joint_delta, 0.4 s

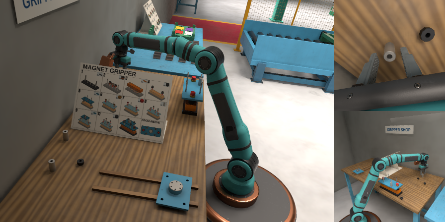R joints 33 26 71 0 82 -91, 778 -470 49, 0 0 -100, -84 54 0, 42. Base. Camera 623 1075 745, -9 -85 -52, -99 4 11

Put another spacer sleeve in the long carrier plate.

R500502526500472500500 B500500500
